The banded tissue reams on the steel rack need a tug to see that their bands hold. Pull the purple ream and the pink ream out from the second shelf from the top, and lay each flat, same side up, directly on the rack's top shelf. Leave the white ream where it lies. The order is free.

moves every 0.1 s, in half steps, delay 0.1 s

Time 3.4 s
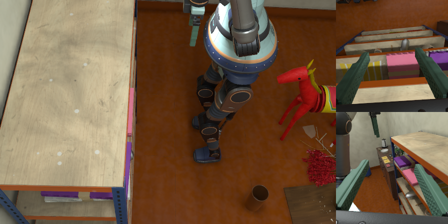C558 R550731587473507404406521528080e542791668 L540739475499600500500500400080e577713526

hold
L500504490498506498500
L497510475495516495496
L494522450490530488500
L492532423486548481497
L490538404483560476500e480500459
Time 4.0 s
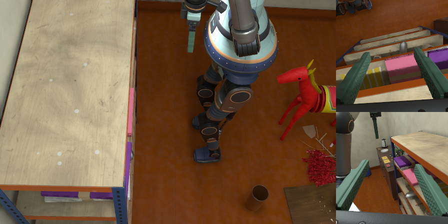C558 R550731587473507404406521528080e542791668 L539743464507599493477494403073e573713521

L489540396479566473496e483500462
L492538392478570469500
L492536392476572466497e465514482
L490534394473570462500
L489530398468566457497
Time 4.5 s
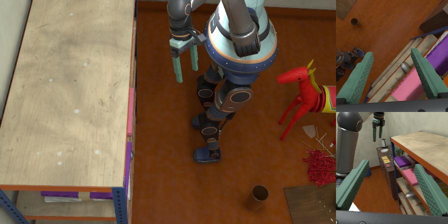C558 R550732587473507404406521528080e542791668 L536754436522590463422494438066e566715514

L488526401465562454500
L487522405461558451496e472518515
L486518409460554449500
L486514413458552448497
L486510419458548446500
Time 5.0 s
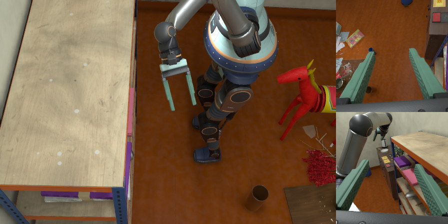C558 R550731587473507404406521528080e542791668 L533760411527558423404523483056e556722516

L485508425457544442497
L484506431455540440500
L483504437456538438500
L482500447461532441500
L484500458467524444500e429634499
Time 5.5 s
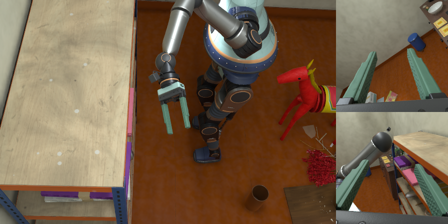C558 R550732587473507404406521528080e542791668 L529761392515512402428569497053e537745521

L485500462469518444497e439652487
L485500462470512440500e451674469
L479500463468506436500
L475502464468500430500
L475504462467496426500
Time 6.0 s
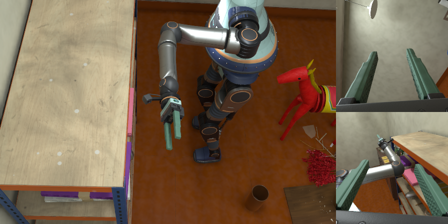C558 R550731587473507404406521528080e542791668 L525762382502479402477595479050e527788511

L473502462465490425500
L467504462465486425500
L465504464466484428500
L464506466467482426500
L465510470464484427500
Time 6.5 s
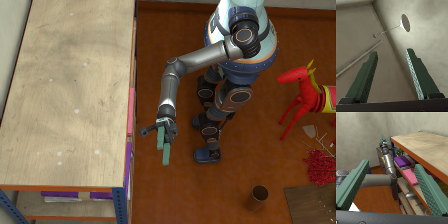C558 R550731587473507404406521528080e542791668 L516762372490452413545576453050e535812491

L468518477464490427500
L474526486462496427500
L480532496462502427500
L483540503460504426500
L482550508460504428500
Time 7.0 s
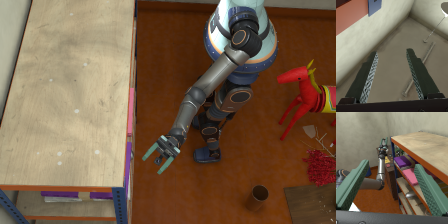C558 R550731587473507404406521528080e542791668 L510769369455442432579510439050e562832470

L481556510458504428500e608520443
L484560509458504428500
L486562507458506430500
L486564509458510430500
L486564507458512430500
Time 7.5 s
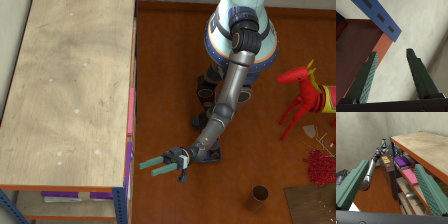C558 R550731587473507404406521528080e542791668 L505785371419463455558438447050e589832456

L489566506458514430500
L491568504455516431500
L493570505455518433500
L491568506458522438500
L486564509461524443500
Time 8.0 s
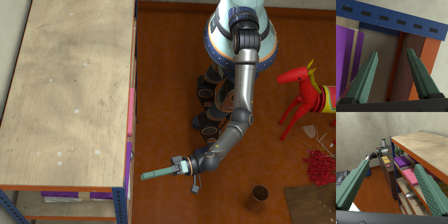C558 R550731587473507404406521528080e542791668 L502803373403506477499403478050e600819444

L467554520468522457500
L444542533479520473500
L423530545488518487500e452486496
L411522553497516495500e440494504
L407518556500514498500
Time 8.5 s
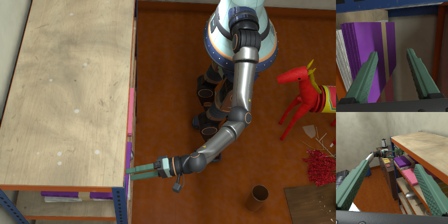C558 R550731587473507404406521528080e542791668 L486814382404526491474403498050e590811440

L409518553500514500500
L421516545500510502500
L434512533502506502500
L455508521
L471504512500502500500
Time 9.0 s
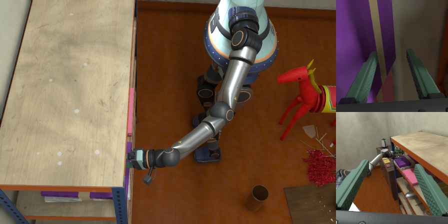C558 R550732587473507404406521528080e542791668 L467818392403526499474403500050e575810444

L487504505
hold
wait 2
L500500500
L500502500
L500506500
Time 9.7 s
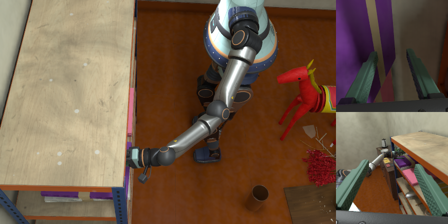C558 R550731587473507404406521528080e542791668 L465818393403526500474403500050e573809444

L500510500
L500512500
L500512500
L500512500
L500512500
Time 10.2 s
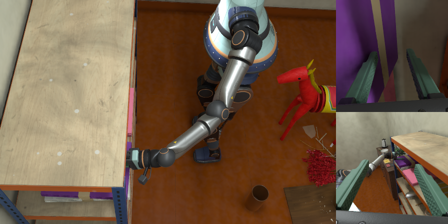C558 R550731587473507404406521528080e542791668 L465821393403526499474403500050e572810445

L500512500
L500500500500500500500
L500500500500500498500
hold
hold
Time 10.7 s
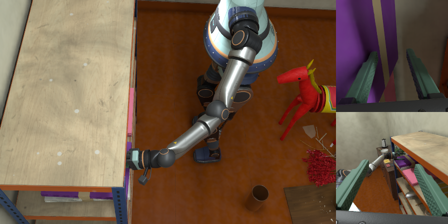C558 R550732587473507404406521528080e542791668 L465821393403526499474403500050e573810445

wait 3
L500504500
L500506500
L500508500
L502510500
L514512503500496498500
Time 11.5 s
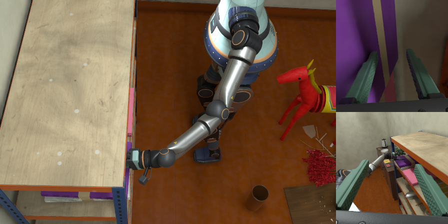C558 R550731587473507404406521528080e542791668 L466822393403525499475403500049e573811445

L530514504500494498500
L545514507501492496500
L553514509501490496500
L559514510501490496500
L561514511501490496500
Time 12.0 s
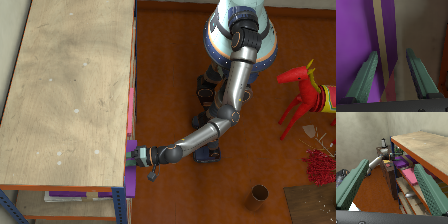C558 R550732587473507404406521528080e542791668 L475821395403524492476403498049e591816443

L559514510501490496500
L557514512501490496500
L549512510501490496500
L539512508501492496500
L523514505
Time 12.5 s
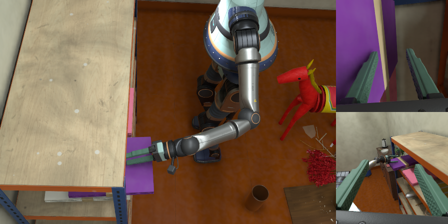C558 R550732587473507404406521528080e542791668 L489821398404524483476403496049e608818444

L512512502
hold
hold
L502502500500500498500
L504502499503500496500
L515494497503504496500
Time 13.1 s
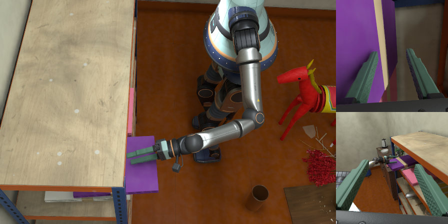C558 R550732587473507404406521528080e542791668 L490821398405524482477403496050e609818444

L528488494500506500500
L550486488501510506500
L569490482500516510500
L584494479501520515500
L588496478501522516500
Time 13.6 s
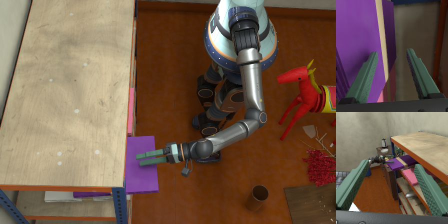C558 R550731587473507404406521528080e542791668 L503819395402520491480402497050e614823448

L588500478501520515500
L580506480501520515500
L560524486501518513500
L537540491500516510500
L517554497500514508500
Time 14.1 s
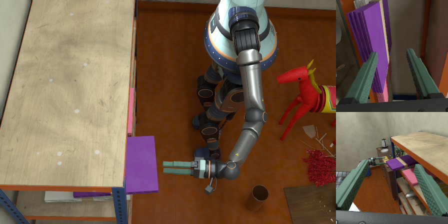C558 R550731587473507404406521528080e542791668 L524822390401507509493400499050e612825449

L504560501500510508500
L498548502501508506500
L498532500
L500516500500502500500
hold
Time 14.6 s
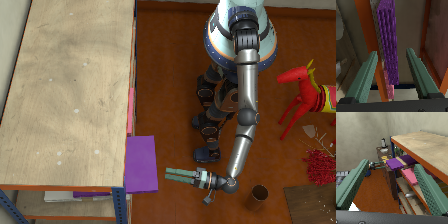C558 R550731587473507404406521528080e542791668 L525834390401502516498400499050e606824448

hold
L485500501
L467500503
L449500508500500502500
L437500509
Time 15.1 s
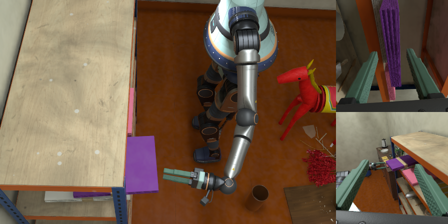C558 R550731587473507404406521528080e542791668 L520834390401502516498400499050e602824448

L432500510
L432498510498498502496
L443500508
L453500509
L468500506
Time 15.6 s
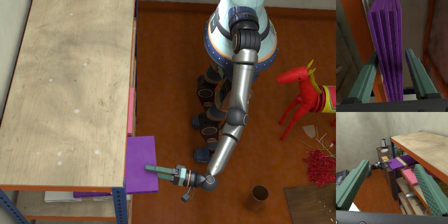C558 R550731587473507404406521528080e542791668 L503834393401500516500400500046e592824448

L479502504
hold
hold
L500500500
L500498500500500500460
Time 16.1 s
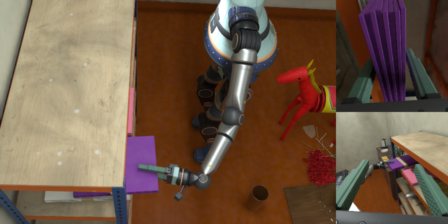C558 R550731587473507404406521528080e542791668 L499834394401500515500400500046e590823448

L500500500500500500460
L500500500500500500460
L500500500500500500467
hold
hold
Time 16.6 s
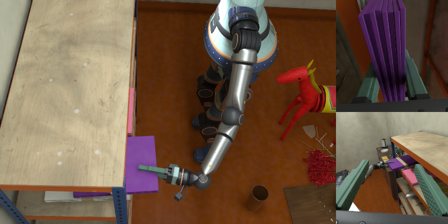C558 R550731587473507404406521528080e542791668 L499834394401500515500400500030e590824448

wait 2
L504494499500500500500e499504504
L510486500502500502500
L529472500501502506500
L551456500501504513500
L575446503500504520500
L593446507501506525500
